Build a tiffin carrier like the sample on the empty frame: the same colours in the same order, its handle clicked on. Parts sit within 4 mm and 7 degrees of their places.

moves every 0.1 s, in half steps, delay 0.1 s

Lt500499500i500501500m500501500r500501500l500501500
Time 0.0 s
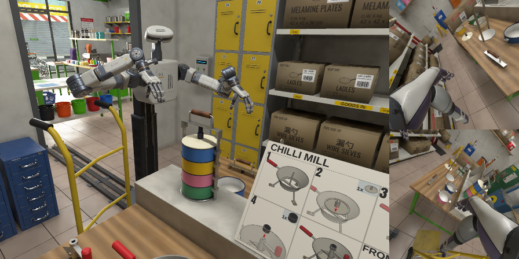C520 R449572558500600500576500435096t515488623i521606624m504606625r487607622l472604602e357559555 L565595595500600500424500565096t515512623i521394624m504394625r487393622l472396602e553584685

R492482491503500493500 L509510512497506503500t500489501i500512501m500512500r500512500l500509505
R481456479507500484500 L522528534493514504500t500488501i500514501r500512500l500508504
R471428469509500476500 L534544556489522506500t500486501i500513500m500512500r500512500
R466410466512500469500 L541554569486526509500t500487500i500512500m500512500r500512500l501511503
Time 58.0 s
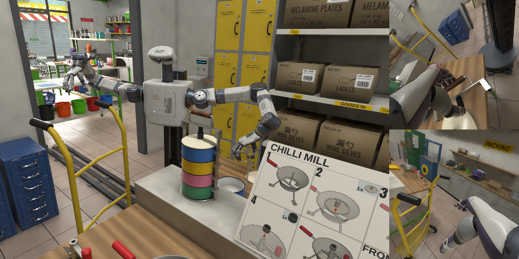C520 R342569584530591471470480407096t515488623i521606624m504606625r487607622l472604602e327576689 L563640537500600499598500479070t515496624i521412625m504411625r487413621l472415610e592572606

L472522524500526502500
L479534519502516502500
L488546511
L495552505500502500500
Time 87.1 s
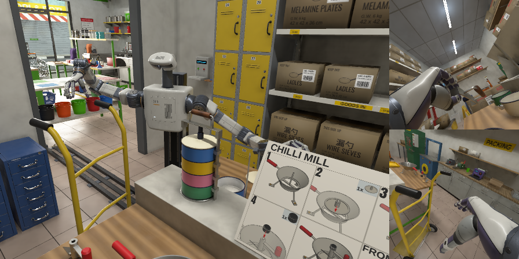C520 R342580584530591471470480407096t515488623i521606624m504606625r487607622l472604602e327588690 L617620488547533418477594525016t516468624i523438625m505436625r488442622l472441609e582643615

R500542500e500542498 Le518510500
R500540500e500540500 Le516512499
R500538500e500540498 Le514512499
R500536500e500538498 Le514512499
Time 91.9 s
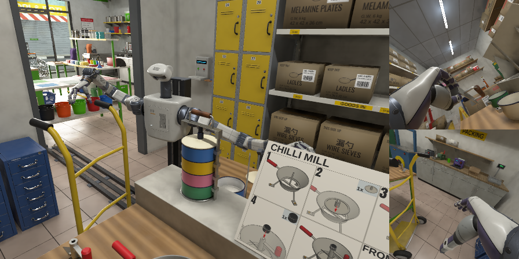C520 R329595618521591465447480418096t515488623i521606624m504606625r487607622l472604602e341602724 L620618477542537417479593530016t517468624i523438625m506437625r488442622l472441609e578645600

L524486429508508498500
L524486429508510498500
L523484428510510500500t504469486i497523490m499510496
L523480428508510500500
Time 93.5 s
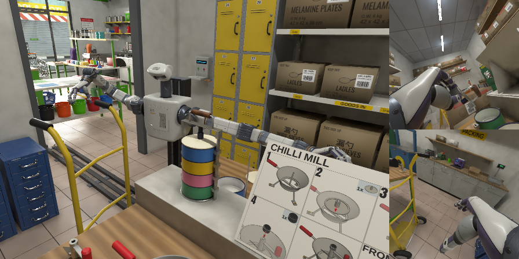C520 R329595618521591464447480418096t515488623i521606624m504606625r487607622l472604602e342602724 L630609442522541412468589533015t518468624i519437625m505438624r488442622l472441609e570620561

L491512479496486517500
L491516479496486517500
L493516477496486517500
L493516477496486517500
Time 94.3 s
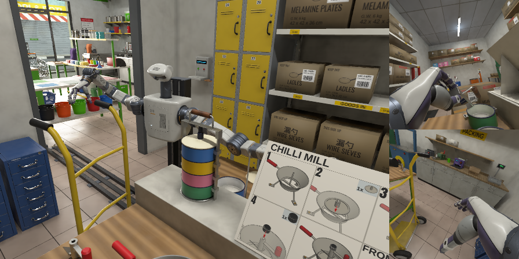C520 R329595618521591465447480418096t515488623i521606624m504606625r487607622l472604602e341602724 L627616433528543414442579521016t516468624i517437625m505438624r488442622l472441609e554630545

L495510487498490511500
L496508489498494509500
L496506493497496507500
hold
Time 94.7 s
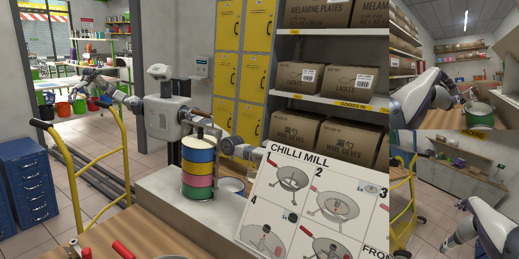C520 R328595618521591465447480418096t515488623i521606624m504606625r487607622l472604602e341602724 L627618430530545416435574516016t515468624i517437625m505438624r488442622l472441609e548627540

hold
hold
Lt501469487
hold
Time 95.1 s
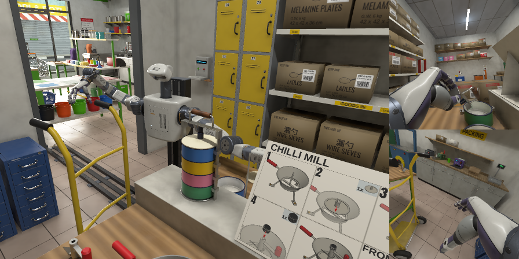C520 R329595618521591464447480418096t515488623i521606624m504606625r487607622l472604602e341602724 L626618430530545416434574515016t515468624i517437625m505438624r488442622l472441609e548627539

L498500498500500498500
L488504492499502494500
L477510487496504491500
L474514485496506491500
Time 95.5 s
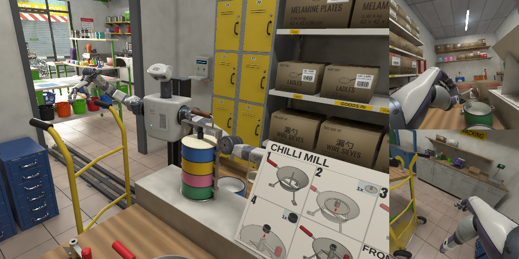C520 R329595618521591464447480418096t515488623i521606624m504606625r487607622l472604602e341602724 L625619429530543415436575516016t513468624i517437625m505437624r488442622l472441609e547628539

L479514488498504490500
L488514492498502492500
L491518494499502496500
L493522497502502498500
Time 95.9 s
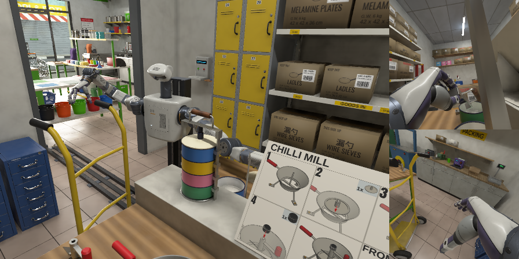C520 R329595618521591464447480418096t515488623i521606624m504606625r487607622l472604602e341602724 L621622427531540414441579516016t513468624i517437625m505436624r488442622l472441609e546629539

L498524500502500498500
L503516505503500497500t505470487m499510496
L509504512503500497500
L518498519503500497500
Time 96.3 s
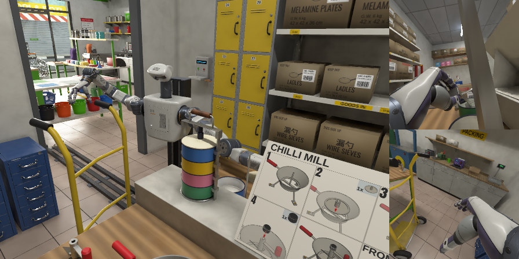C520 R329595618521591465447480418096t515488623i521606624m504606625r487607622l472604602e341602724 L621626427531541414442580518016t513468624i517437625m505436624r488442622l472441609e546631539

L529498520503502497500
L538496525503502497500
L546498531
L545498537502502500500
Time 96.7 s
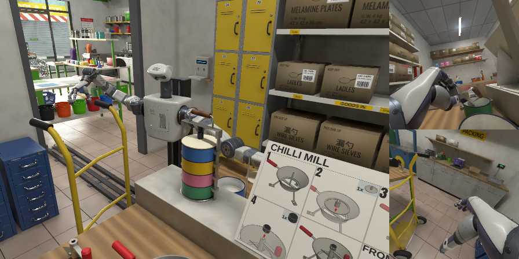C520 R329595618521591464447480418096t515488623i521606624m504606625r487607622l472604602e341602724 L626626431531543415444580521016t513468624i517437625m504437624r488442622l472441609e551631543

L544498542500504502500
L538498545500504502500
L535498548500504502500
L526498546500504500500
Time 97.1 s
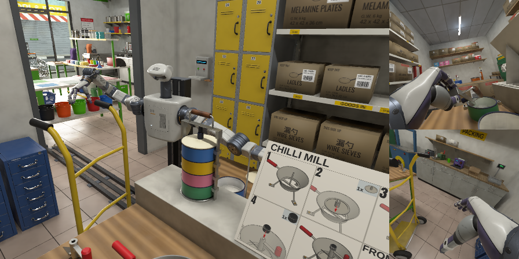C520 R329595618521591464447480418096t515488623i521606624m504606625r487607622l472604602e341602724 L636626440529544415444580523016t513468624i517437625m504437625r488442622l472441609e562631554

L519498543500504500500
L517500541
L517500543500502502500i503523490
L515500542
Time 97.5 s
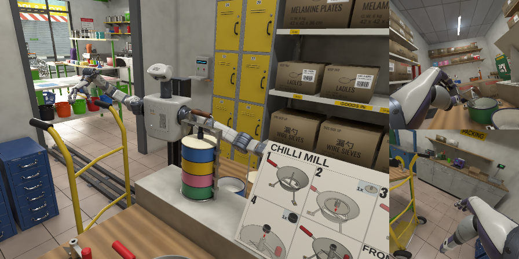C520 R329595618521591464447480418096t515488623i521606624m504606625r487607622l472604602e342602724 L640626449526544414444579524016t513468624i517437625m504437625r488442622l472441609e570633564

L510498528500502500500i502522491
Lt505469487i499520492
Lt507469487i497518493
hold
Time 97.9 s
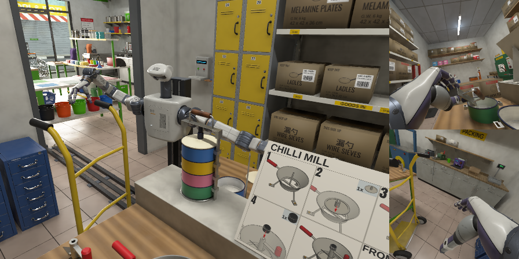C520 R329595618521591464447480418096t515488623i521606624m504606625r487607622l472604602e342602724 L642625453525544414444579525016t511468624i524439625m504435625r488442622l472441609e572633568

hold
L504500509500500502500t508469487i498520492
L510502518500500508500
L516502527501500512500
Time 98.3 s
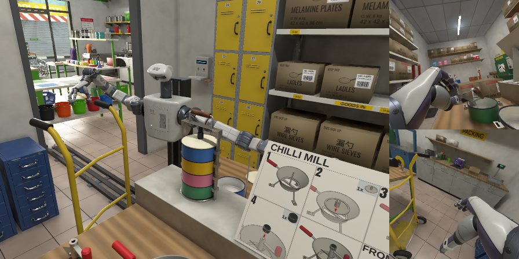C520 R329595618521591465447480418096t515488623i521606624m504606625r487607622l472604602e341602724 L642626454524545414443578525016t513468624i520438625m504436625r488442622l472441609e573633570

L518500529501500516500
L517500531501498516500
L515500534501498514500
L511502541499494513500
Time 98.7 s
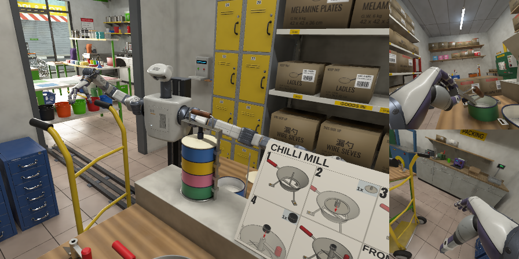C520 R329595618521591464447480418096t515488623i521606624m504606625r487607622l472604602e342602724 L646626460520548415435572525016t514468624i520438625m504437625r488442622l472441609e577628577

L500500547498492509500
L493500553497490507500
L489498552497490507500e501546551
L484498550496488509500e498542549
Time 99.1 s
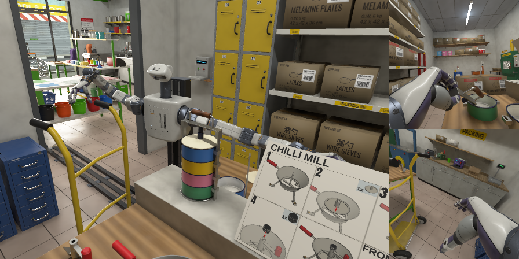C520 R329595618521591464447480418096t515488623i521606624m504606625r487607622l472604602e341602724 L646626469521548415430568521016t514468624i520438625m504437625r488442622l472441609e579634585

L479496547498488509500e495540542
L476494542500488508500e493536534
L471490537504488507500
L464490534506486507500
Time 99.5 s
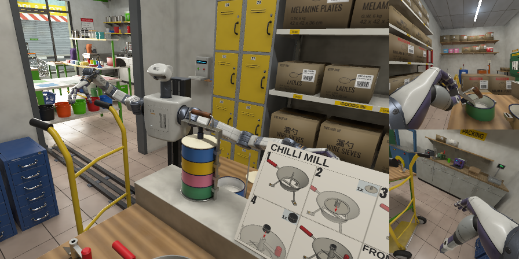C520 R329595618521591464447480418096t515488623i521606624m504606625r487607622l472604602e342601724 L642626480526549417424563513016t514468624i520438625m504437625r488442622l472441609e578644595

L460488533506486507500
L458490532506486509500
L455490530506486509500
L455492528506486507500e498508511
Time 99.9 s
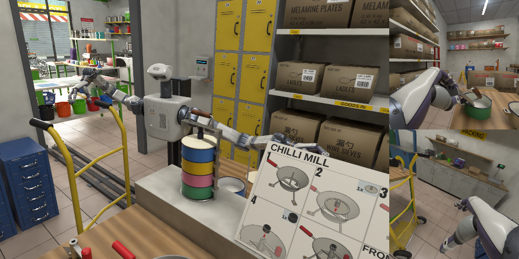C520 R329595618521591465447480418096t515488623i521606624m504606625r487607622l472604602e342601724 L634624487532554422419558507016t514468624i520438625m504437624r488442622l472441609e576649599

L456492524506488507500e500504508
L459494519504488507500e498502502
L463492516504490507500
L476496511503494503500
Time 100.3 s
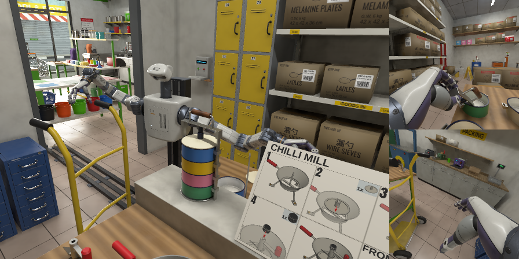C520 R329595618521591465447480418096t515488623i521606624m504606625r487607622l472604602e342602724 L626622491536557426416555502016t514468624i520438625m504437624r488442622l472441609e576649600

L489498504
hold
hold
hold
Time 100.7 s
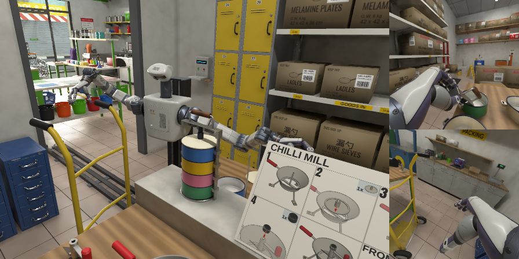C520 R329595618521591465447480418096t515488623i521606624m504606625r487607622l472604602e342601724 L623622493537559428415553500016t514468624i520438625m504437624r488442622l472441609e576650599

L502498489499496504500i501521491m500508497
L504496479499490506500
L505496468497486507500
L505496464497484507500t507468486i497519492
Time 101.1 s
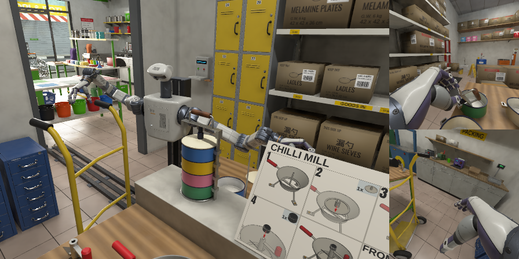C520 R329595618521591464447480418096t515488623i521606624m504606625r487607622l472604602e342601724 L624622489539560430414550495016t514468624i524438625m504437625r488442622l472441609e576647594

L504496462496482509500
L502494461496480511500
L496494460496480511500e503456448
L492494461496480509500
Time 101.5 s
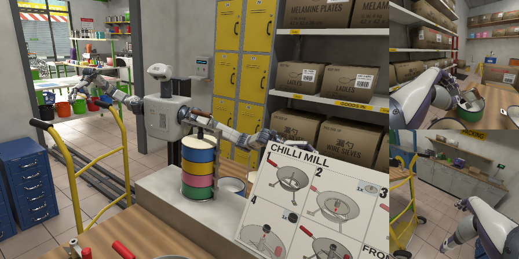C520 R329595618521591465447480418096t515488623i521606624m504606625r487607622l472604602e342602724 L624621481543561434412543482016t515468624i522437625m503437624r488442622l472441609e576640583

L489494466495482507500
L488494472497484507500
L489496476497486507500
L490496480497488507500
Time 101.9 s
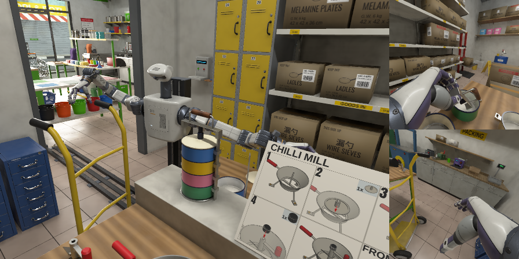C520 R329595618521591465447480418096t515488623i521606624m504606625r487607622l472604602e341602723 L622620475548562438412538471016t515468624i522437625m503437624r488442622l472441609e575632575

L485496487499492504500
L480498494498496502500
L474500502
L468498505
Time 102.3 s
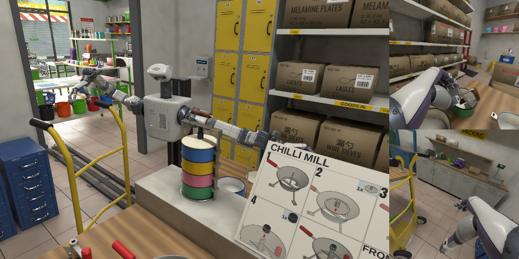C520 R329595618521591465447480418096t515488623i521606624m504606625r487607622l472604602e341602723 L618620473549563439413536467016t515468624i522437625m503437624r488442622l472441609e575629572

L465498508
L465498509
L465500509500500500500
L469500509
